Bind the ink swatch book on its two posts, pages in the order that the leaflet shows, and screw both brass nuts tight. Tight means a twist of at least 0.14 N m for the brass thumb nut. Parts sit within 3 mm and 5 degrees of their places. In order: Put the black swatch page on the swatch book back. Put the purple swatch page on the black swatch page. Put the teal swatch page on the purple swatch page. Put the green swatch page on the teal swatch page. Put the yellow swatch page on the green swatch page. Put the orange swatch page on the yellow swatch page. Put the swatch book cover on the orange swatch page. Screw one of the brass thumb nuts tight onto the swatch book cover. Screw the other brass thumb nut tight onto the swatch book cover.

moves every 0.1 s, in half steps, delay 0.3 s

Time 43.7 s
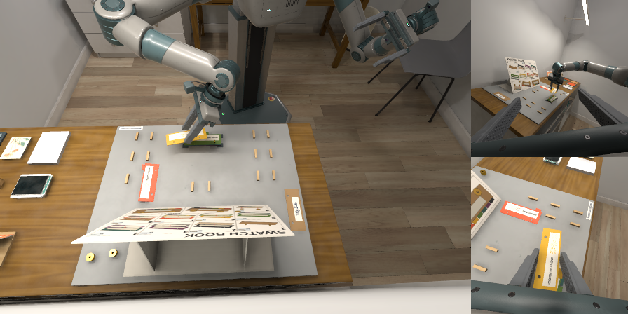C558 R464660369447584488480501598047e421587413 L611609425413507452453461579128e665668513

R509526508
hold
hold
hold
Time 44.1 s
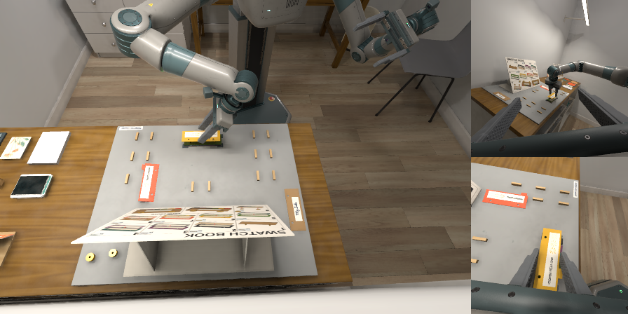C558 R473668374445584497495500600047e432591404 L611609425413507452453461579128e665668513

hold
R502500503
R504502505
R504508505
R502512503
R502520503
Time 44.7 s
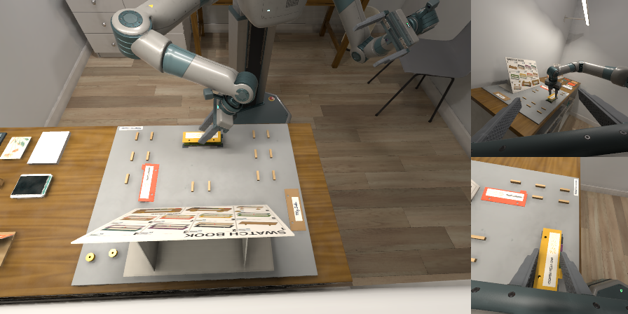C558 R473669374446584497495500600047e433591404 L611609425413507452453461579128e665668513

R501524504
R501520504
hold
hold
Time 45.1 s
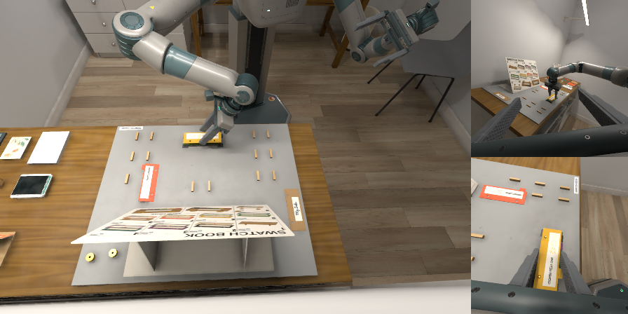C558 R474671374445584497495500600047e433592404 L611609425413507452453461579128e665668513

hold
R501500502500502500515
R501500502500502500514
hold
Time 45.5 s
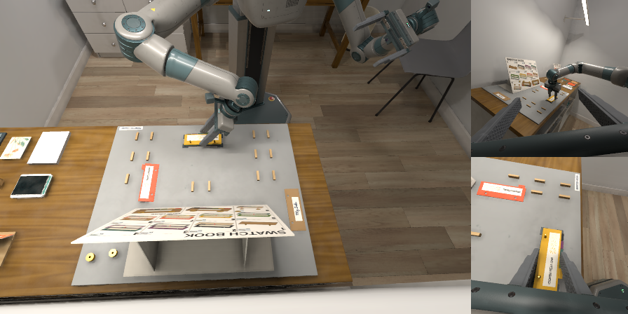C558 R474674375445584497495500600047e433593404 L611609425413507452453461579128e665668513

hold
R498486501499498498500
R496462498500496497500
R480442483504480492500
